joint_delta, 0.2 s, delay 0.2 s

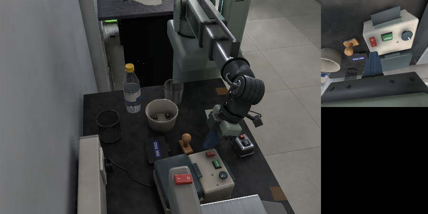R joints -85 98 98 118 -21 -95 81, 191 709 142, 36 1 -93, -3 100 0, 0. Camera 430 1193 818, -13 -70 -70, -98 18 0

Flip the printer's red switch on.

R498500500500507498503501
